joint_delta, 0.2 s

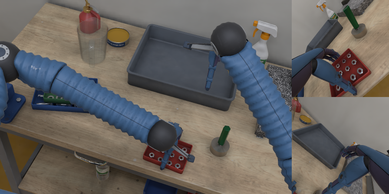R joints 100 41 -57 99 -115 101 -132, 787 -224 279, 0 0 -100, 100 0 0, 116, tips 15 -27 139, 23 111 142, 6 111 142, -11 111 137. L joints 114 13 -101 112 65 -80 98, 628 -163 22, -1 0 -100, -100 8 1, 109, tips 15 17 142, 23 -107 142, 6 -108 142, -11 -107 137. Torso joints 244. Camera -94 -223 1105, 64 14 -75, 31 -95 8

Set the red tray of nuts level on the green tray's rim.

L500500499500497500501484t500482504i500511501m500507500r501505501
